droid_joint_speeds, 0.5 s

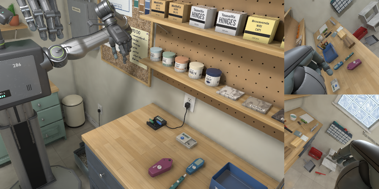R joints 127 7 31 15 -116 28, 677 55 781, 0 0 -100, 100 0 0, 114, tips 18 -13 147, 25 124 148, 5 125 149, -15 125 145, -33 123 122. L joints 47 100 128 97 -97 45, 438 458 526, 0 12 -99, -100 0 0, 36, tips 18 -18 148, 18 -93 149, 7 -52 88, -12 -48 78, -25 -46 71. Torso joints 849. Camera 1284 -136 929, -64 57 -51, 65 76 3

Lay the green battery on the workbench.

[0.01, 0.00, -0.02, 0.00, 0.01, 0.00, 0.00, 0.000, 0.000, 0.000, 0.000, 0.000, 0.000, 0.000, 0.000, 0.000, 0.000, 0.000, 0.000, 0.000, 0.000, 0.000, -0.44, 0.05, 0.21, -0.25, 0.37, 0.14, 0.69, 0.000, 0.000, 0.000, 0.000, 0.000, 0.000, 0.000, 0.000, 0.000, 0.000, 0.000, 0.000, 0.000, 0.000, 0.000, 0.000]
